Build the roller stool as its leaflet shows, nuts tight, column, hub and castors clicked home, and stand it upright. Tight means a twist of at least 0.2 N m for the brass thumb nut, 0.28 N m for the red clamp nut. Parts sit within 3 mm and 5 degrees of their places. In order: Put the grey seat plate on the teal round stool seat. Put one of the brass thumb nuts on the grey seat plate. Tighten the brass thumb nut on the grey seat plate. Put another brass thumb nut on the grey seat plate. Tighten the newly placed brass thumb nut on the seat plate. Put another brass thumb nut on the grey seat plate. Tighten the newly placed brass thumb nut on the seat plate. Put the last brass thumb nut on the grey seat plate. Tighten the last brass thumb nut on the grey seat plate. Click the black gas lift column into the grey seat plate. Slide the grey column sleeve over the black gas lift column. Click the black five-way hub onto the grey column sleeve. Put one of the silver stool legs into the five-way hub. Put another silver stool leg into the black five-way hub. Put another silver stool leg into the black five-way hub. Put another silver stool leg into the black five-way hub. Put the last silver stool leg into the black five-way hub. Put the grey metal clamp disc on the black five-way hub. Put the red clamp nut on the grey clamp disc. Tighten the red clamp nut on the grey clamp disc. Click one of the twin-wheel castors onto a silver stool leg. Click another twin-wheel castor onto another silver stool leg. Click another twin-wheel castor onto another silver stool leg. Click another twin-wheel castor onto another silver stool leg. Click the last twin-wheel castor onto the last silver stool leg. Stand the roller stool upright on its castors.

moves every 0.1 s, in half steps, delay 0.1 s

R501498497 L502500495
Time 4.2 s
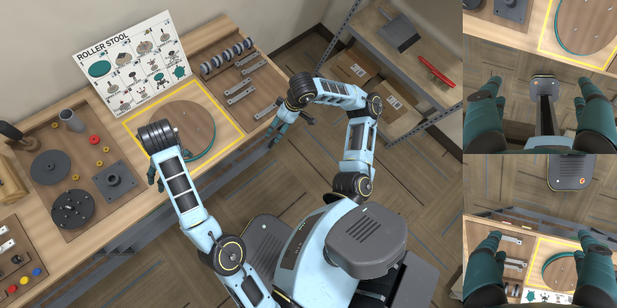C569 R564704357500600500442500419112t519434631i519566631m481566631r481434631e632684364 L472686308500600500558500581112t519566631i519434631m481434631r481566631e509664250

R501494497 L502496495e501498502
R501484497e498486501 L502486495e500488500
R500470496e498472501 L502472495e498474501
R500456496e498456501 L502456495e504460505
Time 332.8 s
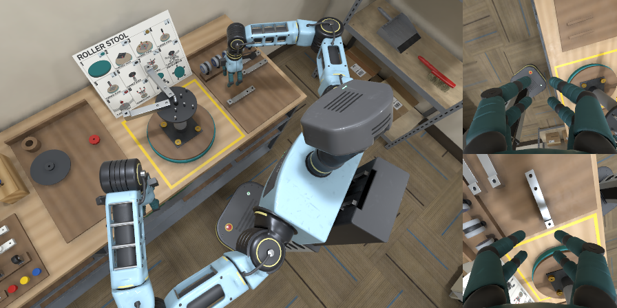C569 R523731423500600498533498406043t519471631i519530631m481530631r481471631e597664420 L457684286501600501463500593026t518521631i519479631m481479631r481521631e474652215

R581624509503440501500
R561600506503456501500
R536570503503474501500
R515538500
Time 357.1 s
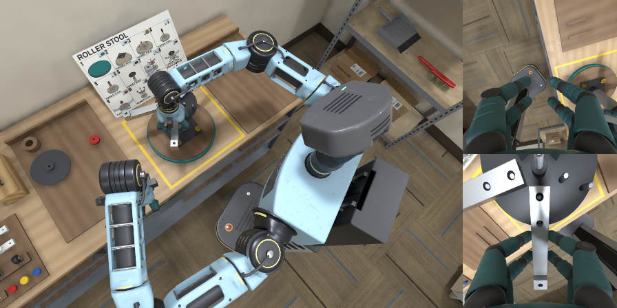C569 R470703351500600500600500505017t519483630i519517631m481517631r481483631e536653390 L457684286501600501463500593026t518521631i519479631m481479631r481521631e474652215

R503512503
R503512503
R503512503
R503498501
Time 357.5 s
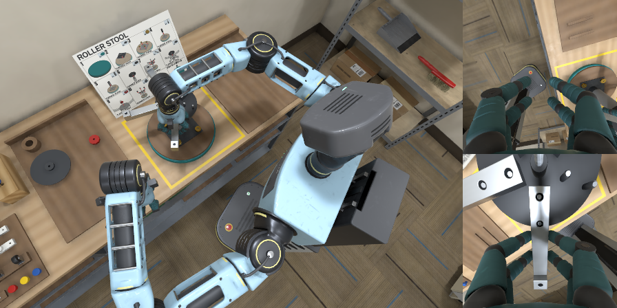C569 R470705351500600501600500505017t519483630i519517630m481517631r481483631e536654390 L457684286501600501463500593026t518521631i519479631m481479631r481521631e474652215

R503498503
hold
R503498503
hold
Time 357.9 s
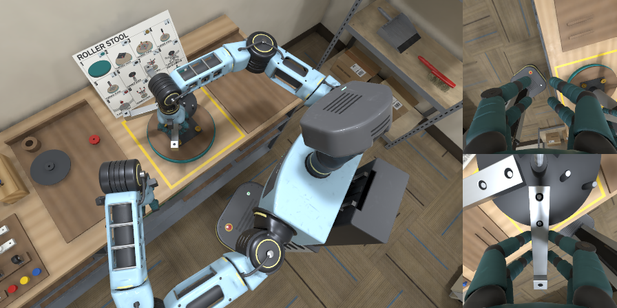C569 R470704351500600501600500505017t519483630i519517630m481517631r481483631e536653390 L457684286501600501463500593026t518521631i519479631m481479631r481521631e474652215

hold
R503500503t500516494i500472485m500472485r500527486
Rt500507498i500487495m500487495r500513495
Rt500499500i500501500m500501500r500499500
Rt500498500i500503500m500503500r500498500
Rt500496500i500504500m500504500r500496500
Rt500493500i500507500m500507500r500493500
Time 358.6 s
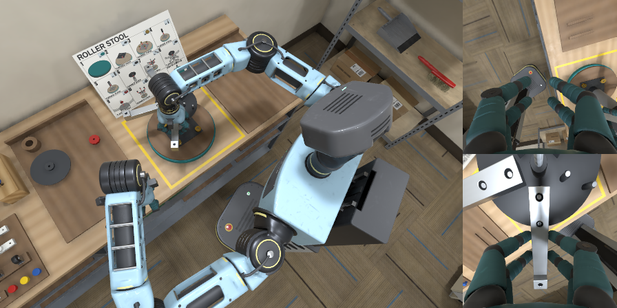C569 R470704351500600500600500505022t518481630i519519631m481519631r481481631e536654390 L457684286501600501463500593026t518521631i519479631m481479631r481521631e474652215

Rt500493501r500493500
Rt500496501r500495500
hold
hold
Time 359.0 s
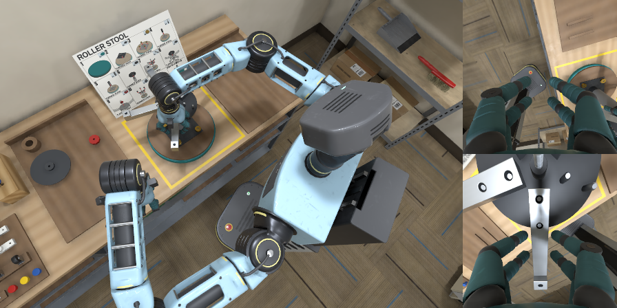C569 R470705351500600500600500505035t518474631i519525631m481525631r481474631e536654390 L457684286501600501463500593026t518521631i519479631m481479631r481521631e474652215

hold
hold
R505484502
R507466506500502500500t500506500i500495500m500494500r500506500
R518446525501506502500t500503500i500497500m500497500r500503500
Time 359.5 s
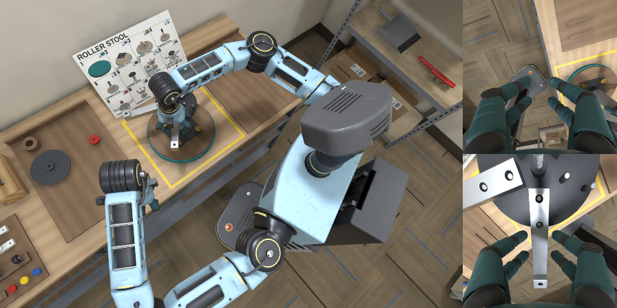C569 R470703352500600500600500505034t518475631i519525631m481525631r481475631e536653390 L457684286501600501463500593026t518521631i519479631m481479631r481521631e474652215

R535436551499510503500t500509497i500486496m500486496r500514496
R557434585500516504500t500505500i500496500m500495500r500505500
R575434612500520504500i500497501m500496501
R583438628500524506500t500502502i500499502m500499502r500501502
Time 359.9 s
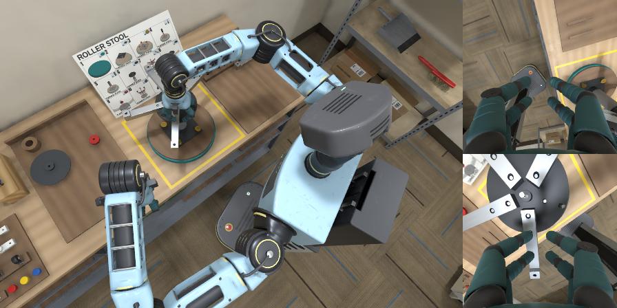C569 R476693361498600500600502498019t518482630i519517630m481517630r481483630e541649396 L457685286501600501463500593026t518521631i519479631m481479631r481521631e474652215

R587440633500526506500t500502501i500497501m500498501r500502501
R587446633501526504500t500507498i500490497m500489497r500510497
R586454631501526504500t500502500i500499500m500499500r500501500
R586470630501526504500
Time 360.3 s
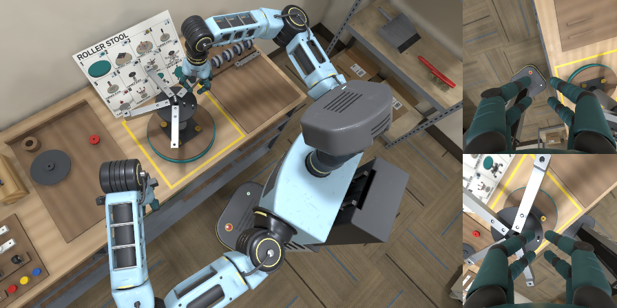C569 R489684383494600501598506484010t518487631i519513630m481512630r481487630e559647410 L457684286501600501463500593026t518521631i519479631m481479631r481521631e474652215

R585488628501526504500i500503501r500497501
R582512625502526506500t500499500
R580534621504526505500
R579558617504526505500
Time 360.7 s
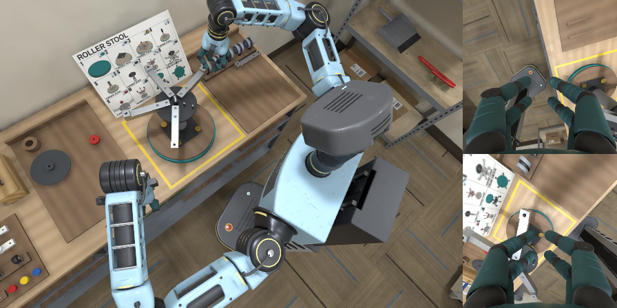C569 R504683407490599503594510468013t518485631i519515631m481515631r481485631e581650419 L457684286501600501463500593026t518521631i519479631m481479631r481521631e474652215

R575578614504526505500
R575592612504526505500e594534504
R574600611504526505500e587528498
R573604609504526505500
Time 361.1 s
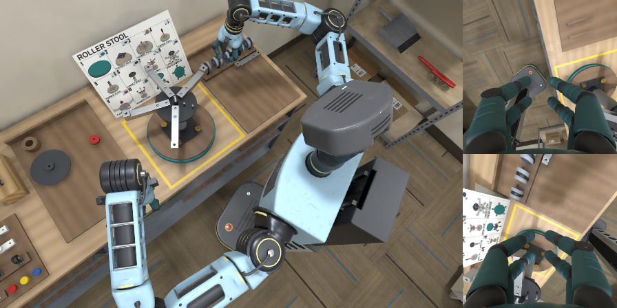C569 R516698426488599506588514454014t518485631i519515631m481515631r481485631e598656420 L457684286501600501463500593026t518521631i519479631m481479631r481521631e474652215

R573606609504526505500
R573606609504526505500
R573606609507526506500
R573606609507526506500
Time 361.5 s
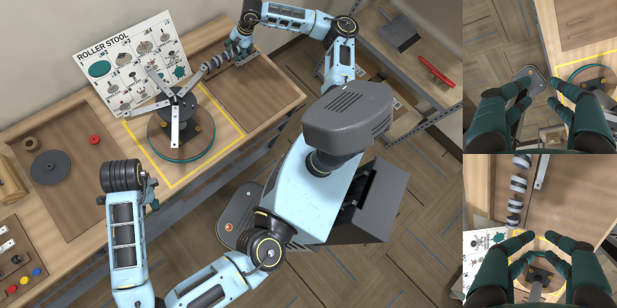C569 R527716445486599509579517442014t518485631i519515631m481515631r481485631e609661419 L457684286501600501463500593026t518521631i519479631m481479631r481521631e474652215

R573604609507526506500
R571604609506526504500
R571604609507526506500
R570604606509526505500
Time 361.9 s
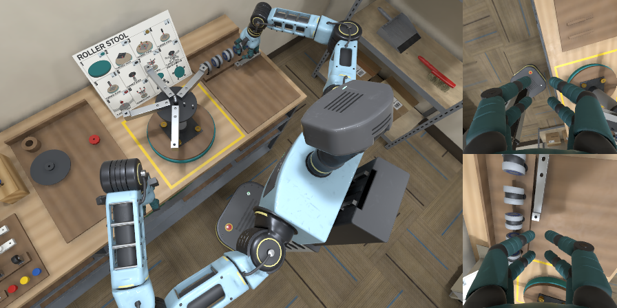C569 R537731462485598513571520432014t518485631i519515631m481515631r481485631e612663418 L458684286500600501463500593026t518521631i519479631m481479631r481521631e474652215

R565602599508524503500
R548584572507518502500
R529564540505510502500
R513536516
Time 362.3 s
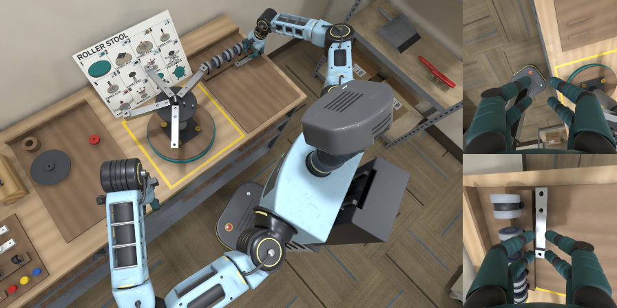C569 R547749478485597518561523424014t518485631i519515631m481515631r481485631e608668419 L457684287500600501463500593026t518521631i519479631m481479631r481521631e474652215

hold
hold
hold
hold
hold
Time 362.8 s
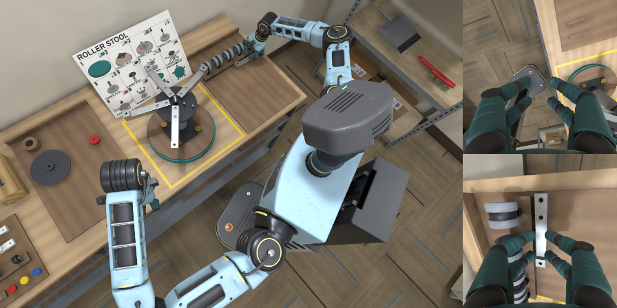C569 R548751478485597519560524424014t518485631i519515631m481515631r481485631e608668419 L457684286501600500463500593026t518521631i519479631m481479631r481521631e474652215

hold
hold
hold
R498498494
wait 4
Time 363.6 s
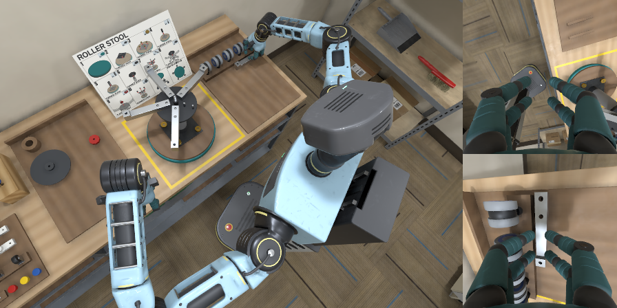C569 R547751478485597519561524424014t518485631i519515631m481515631r481485631e608668419 L457684286501600500463500593026t518521631i519479631m481479631r481521631e474652215

R499506498t500498500i500502500m500502500r500498500
R497516499
R497530499t500498500
R496540501
R498540501
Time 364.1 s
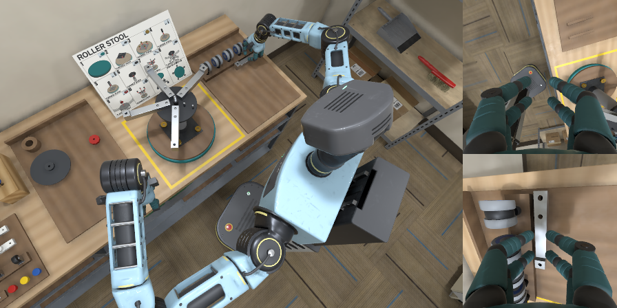C569 R547754478485597519560524424017t518483631i519517631m481517631r481483631e605670419 L457684286500600501463500593026t518521631i519479631m481479631r481521631e474652215

R499532498
R501524497
R501518497
hold
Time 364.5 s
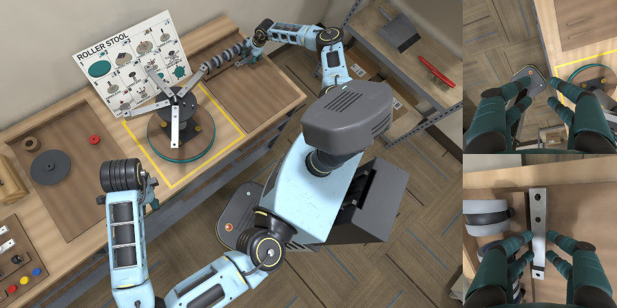C569 R547760478485597519560524424018t518483631i519517631m481517631r481483631e603672419 L457684286501600500463500593026t518521631i519479631m481479631r481521631e474652215

R501506497
hold
hold
R505502496
R506502493
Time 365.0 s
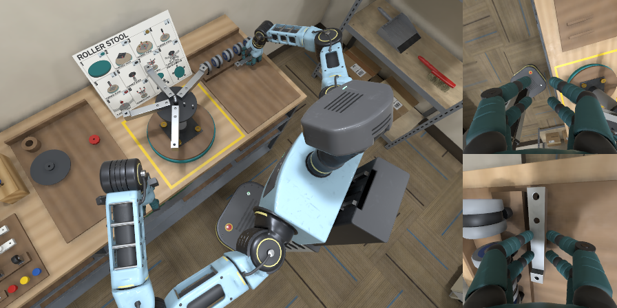C569 R547761478485597519560524424018t518483631i519517631m481517631r481483631e603672419 L457684286501600501463500593026t518521631i519479631m481479631r481521631e474652215

R510502487
R514502481
R515502479r500501501
R517500478
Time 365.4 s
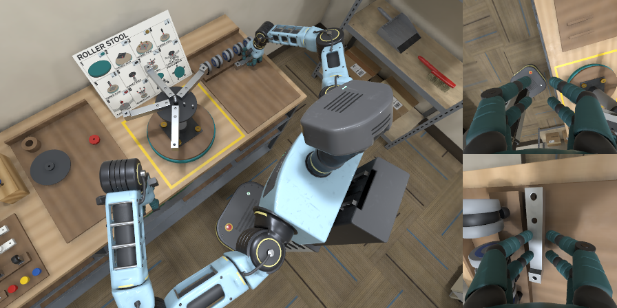C569 R548761477485597519560525424019t518482631i519517631m481517631r481482631e605672419 L457684286501600501463500593026t518521631i519479631m481479631r481521631e474652215

R517502478
R516502481t500502500r500502500
R514502481r500503499
R513502484
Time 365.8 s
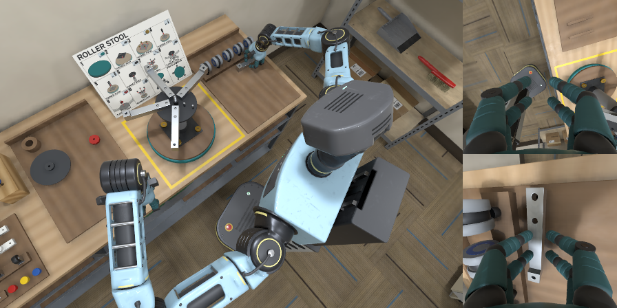C569 R550761474484597519560525424019t518482631i519517631m481517631r481481632e609670418 L457684286501600501463500593026t518521631i519479631m481479631r481521631e474652215

R510502487
R507502491t500502499r500503499
hold
hold
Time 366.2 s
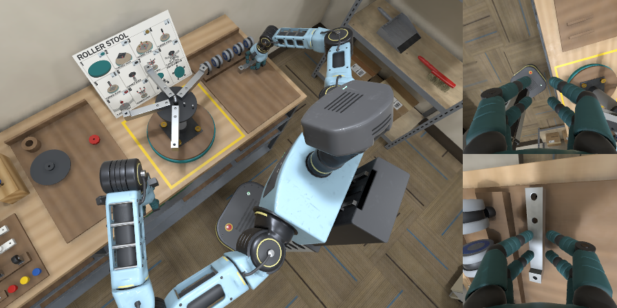C569 R551761472484597519560525424018t518483631i519517631m481517631r481483631e611670418 L457684286501600501463500593026t518521631i519479631m481479631r481521631e474652215

R503494497
R502488499497500497500t500495500i500506501m500506500r500496500
R499480503490500491500t500489500i500510500m500510500r500489500
R496476506481500486500e459500510
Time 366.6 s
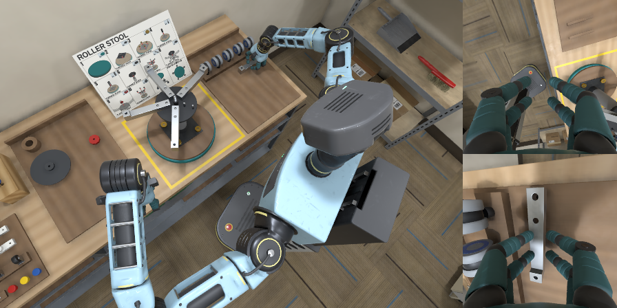C569 R552760472485597518561523424022t518481631i519519631m481519631r481482631e610670418 L457684286501600500463500593026t518521631i519479631m481479631r481521631e474652215

R494476507477500481500i500506500e442502512
R492478507475500480500r500497500
R493484505478500483500
R496488501484500487500
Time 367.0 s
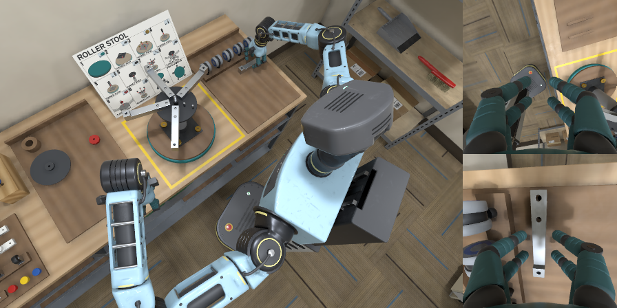C569 R551757473494600507562509422038t518473631i519527631m481527631r481473631e603670419 L457684286500600500463500593026t518521631i519479631m481479631r481521631e474652215

R497492499
hold
hold
hold
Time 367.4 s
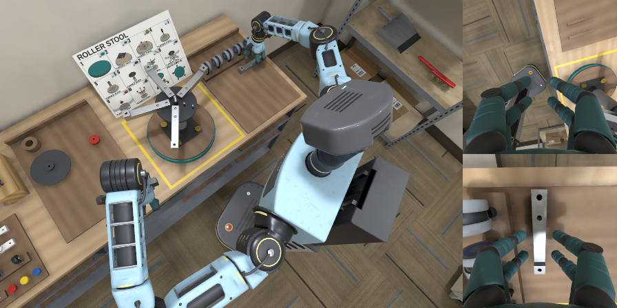C569 R551756473500600500562500422038t518472631i519527631m481527631r481473631e597671420 L458684286500600501463500593026t518521631i519479631m481479631r481521631e474652215

hold
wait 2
R504518499
R504538500500502500500
R504544500
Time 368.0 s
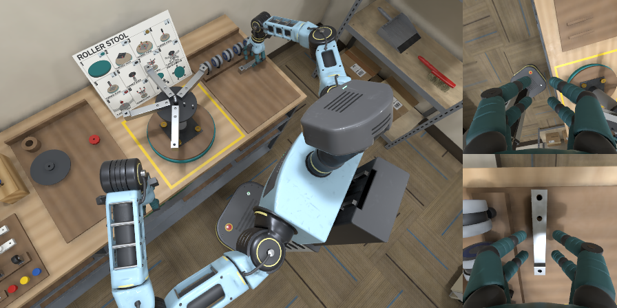C569 R551759473500600500562500422038t518472631i519527631m481527631r481473631e596672420 L458684286500600501463500593026t518521631i519479631m481479631r481521631e474652215

R502536499
hold
R501508497
hold
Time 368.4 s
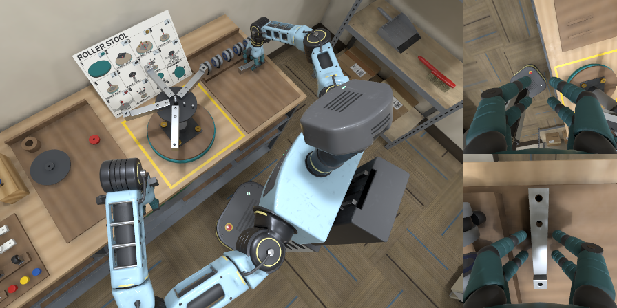C569 R551763474500600500562500421038t518472631i519527631m481527631r481473631e594675419 L457684286501600500463500593026t518521631i519479631m481479631r481521631e474652215

Rt500505500i500494500m500494500r500506500
Rt500511500i500488500m500488500r500512500
Rt500511500i500488500m500488500r500512500
Rt500511500i500488500m500488500r500512500
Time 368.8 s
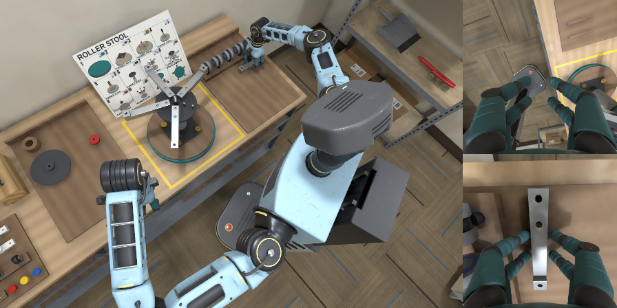C569 R551764474500600500562500421024t518479631i519520631m481520631r481480631e594675419 L457684286501600500463500593026t518521631i519479631m481479631r481521631e474652215

Rt500502499i500494498m500494498r500506498
Rt500510495i500482491m500481491r500518491
Rt500518491i500471483m500470483r500529484
Rt500520490i500470482m500469482r500531482
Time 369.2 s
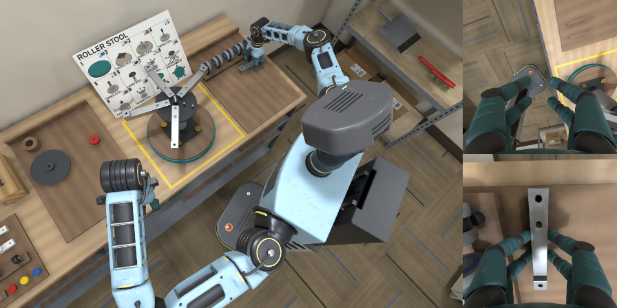C569 R551764474500600500562500421019t518482630i519517631m481517631r481482631e594675419 L457684286501600500463500593026t518521631i519479631m481479631r481521631e474652215

Rt500519491i500471484
hold
hold
hold
R501480491500496500500
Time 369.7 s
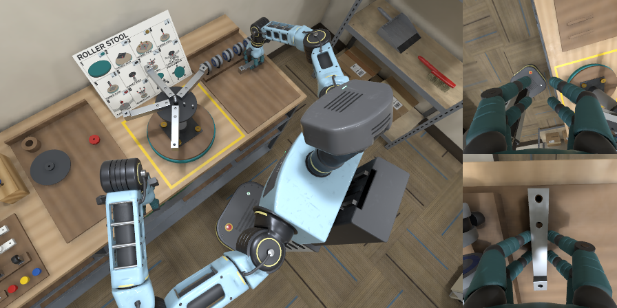C569 R551764474500600500562500421017t518482630i519516631m481516631r481483631e594675419 L457684286501600500463500593026t518521631i519479631m481479631r481521631e474652215

R497462477500490500500
R489450440500472500500
R477442404500452500500
R464424383498438501500
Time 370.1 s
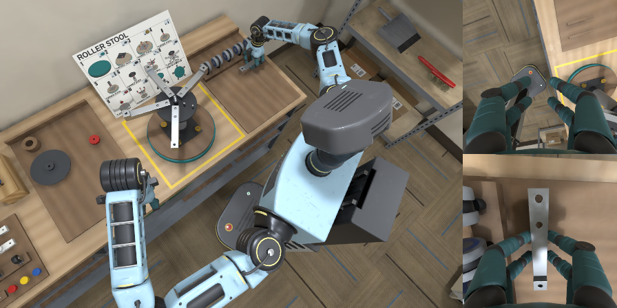C569 R549757466500600500572500430017t518483630i519516631m481516631r481483631e602670419 L458684287501600500463500593026t518521631i519479631m481479631r481521631e474652215

R455404376498430501500
R450392378498426501500
R448386379498424501500
R447384381498424501500
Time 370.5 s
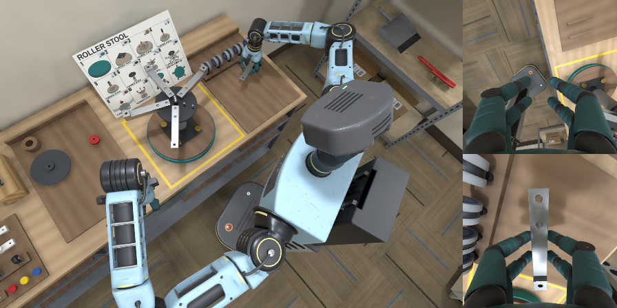C569 R541741446500600501594501465017t518483630i519516631m481516631r481483631e611665418 L457684286501600500463500593026t518521631i519479631m481479631r481521631e474652215

R447384381497424499500
R449384381497424499500
R449384381497424499500e465476510 Le499500503
R447386381499424498500
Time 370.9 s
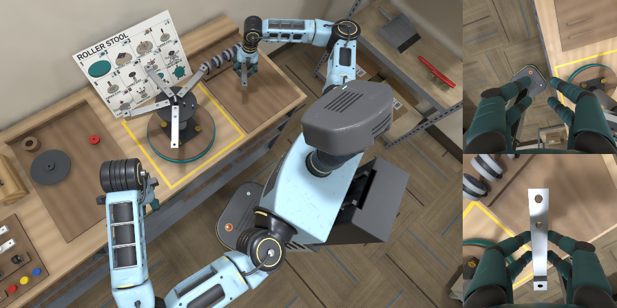C569 R534724429499600501600501503017t518483630i519516631m481516631r481483631e610663418 L457684286501600500463500593026t518521631i519479631m481479631r481521631e474652215

R447386381499424498500
R442394381499424498500
R438402381497424499500
R429416380497424499500
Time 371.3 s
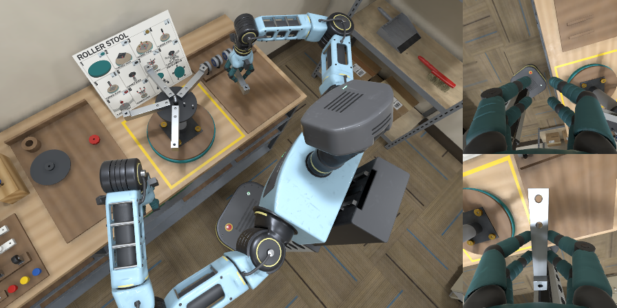C569 R524705409500600501589500545017t518483630i519516631m481516631r481483631e602658420 L457684286501600500463500593026t518521631i519479631m481479631r481521631e474652215

R420430379498424501500e379466494
R408448377498424501500e366464482
R401462376498424501500
R396478378498426501500
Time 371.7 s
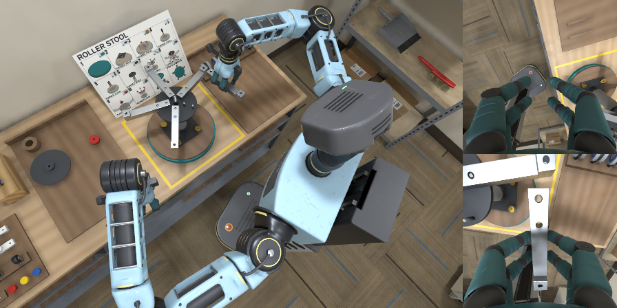C569 R508694387500600501558499582017t518483630i519516631m481516631r481483631e577652418 L457684286500600500463500593026t518521631i519479631m481479631r481521631e474652215

R397492386498432501500
R423510414498450501500
R455522447499470503500
R482520475499486503500
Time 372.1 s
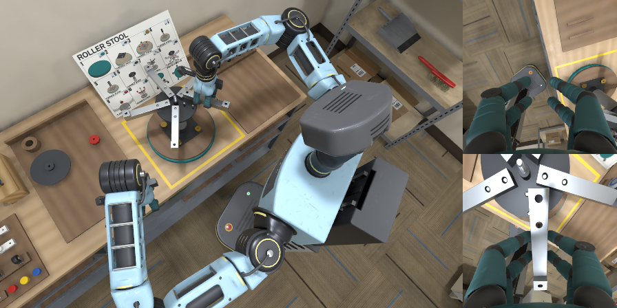C569 R494695371501600501529499596017t518483630i519516631m481516631r481483631e559651411 L457685286501600501463500593026t518521631i519479631m481479631r481521631e474652215

hold
hold
R502500499
hold
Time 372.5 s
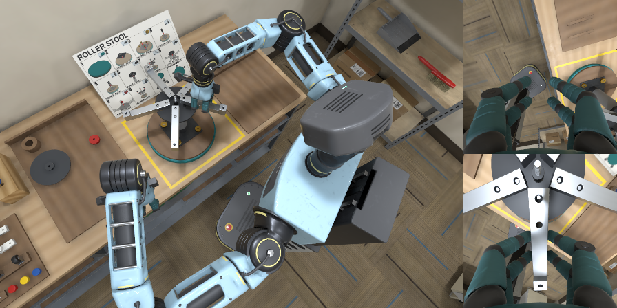C569 R494696370500600500527500596017t518483630i519516631m481516631r481483631e558652410 L457684286501600501463500593026t518521631i519479631m481479631r481521631e474652215

hold
Rt500518493m500469482
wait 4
R505498502
hold
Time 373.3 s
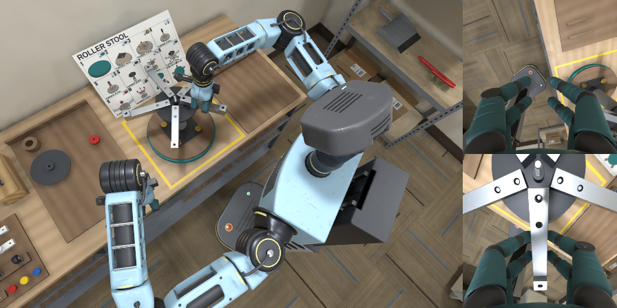C569 R493696370500600500527500596017t518482630i519516631m481516631r481483631e558652411 L457684286501600501463500593026t518521631i519479631m481479631r481521631e474652215

hold
hold
hold
R502500499
R502502499
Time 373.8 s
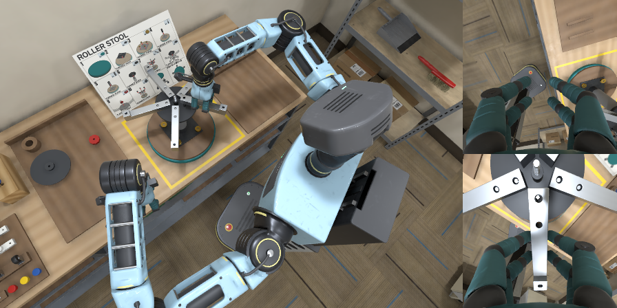C569 R494696370500600500527500596017t518482630i519516631m481516631r481483631e558652411 L457684286501600501463500593026t518521631i519479631m481479631r481521631e474652215

R502504499
R502506499
R501508497
R501506497
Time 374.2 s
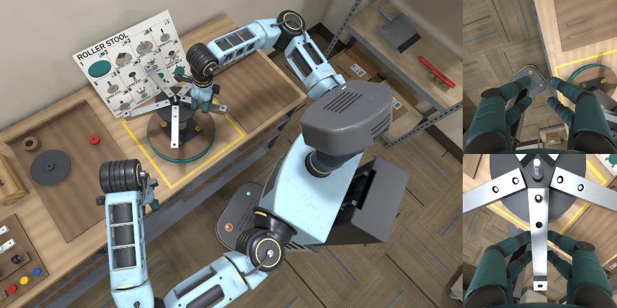C569 R493698370500600500527500596017t518482630i519516631m481516631r481483631e558652411 L457684286501600501463500593026t518521631i519479631m481479631r481521631e474652215

hold
R502502499
R502504499
R503508501
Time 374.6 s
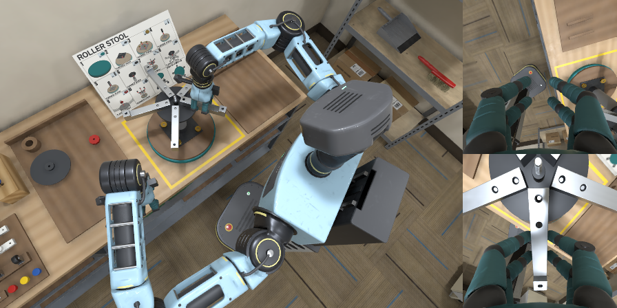C569 R493698370500600500527500596017t518482630i519516631m481516631r481483631e558653411 L457684286501600501463500593026t518521631i519479631m481479631r481521631e474652215

R503510501
R503512501
R504512499
R504512499
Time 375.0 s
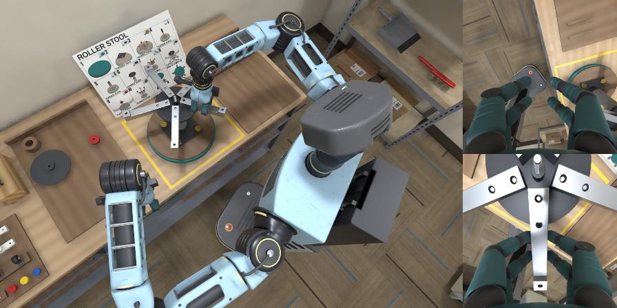C569 R493701370500600500527500596017t518482630i519516631m481516631r481483631e558654411 L457684286501600501463500593026t518521631i519479631m481479631r481521631e474652215

R504512499
R504512499
R504514499
R504514499
